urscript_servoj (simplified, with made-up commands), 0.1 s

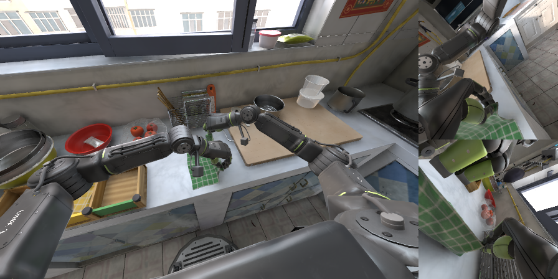R joints 46 45 -47 94 86 -46 -64, 564 -148 121, 50 16 -85, 10 97 24, 0, tips 14 42 126, 24 47 125, 7 50 126, -10 43 56, -22 42 51. L joints 70 14 -84 101 74 -50 -4, 366 -146 121, 0 -14 -99, -3 99 -14, 0, tips 15 -42 123, 23 -54 125, 7 -54 125, -10 -43 56, -22 -42 51. Torso joints 411. Base. Head -15 48. Camera 99 -23 598, 64 -17 -74, -26 -97 0
right: servoj([0.7962, 0.7842, -0.8239, 1.6369, 1.5065, -0.8079, -1.1214])
right: rq_move(255)
right: set_thumb([0.014, 0.042, 0.126])
right: set_index([0.024, 0.047, 0.125])
right: set_middle([0.007, 0.050, 0.126])
right: set_ring([-0.010, 0.043, 0.056])
right: set_little([-0.022, 0.042, 0.051])
left: servoj([1.2164, 0.2457, -1.4628, 1.7700, 1.2848, -0.8666, -0.0620])
left: rq_move(255)
left: set_thumb([0.015, -0.042, 0.123])
left: set_index([0.023, -0.054, 0.125])
left: set_middle([0.007, -0.054, 0.125])
left: set_ring([-0.010, -0.043, 0.056])
left: set_little([-0.022, -0.042, 0.051])
set_torso([0.411])
set_base([0.000, 0.000, 0.0000])
set_head([-0.2621, 0.8373])

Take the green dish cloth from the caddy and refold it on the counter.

right: servoj([0.8054, 0.7582, -0.8391, 1.6227, 1.4899, -0.8153, -1.1107])
right: set_thumb([0.018, 0.069, 0.115])
right: set_index([0.020, 0.038, 0.120])
right: set_middle([0.005, 0.038, 0.120])
right: set_little([-0.021, 0.041, 0.051])
left: servoj([1.1953, 0.2850, -1.4604, 1.7883, 1.2942, -0.8466, -0.0909])
left: set_thumb([0.017, -0.058, 0.116])
left: set_index([0.022, -0.047, 0.122])
left: set_middle([0.006, -0.045, 0.121])
left: set_ring([-0.010, -0.043, 0.055])
left: set_little([-0.021, -0.041, 0.051])
set_base([0.000, 0.000, 0.0001])
set_head([-0.2642, 0.8367])
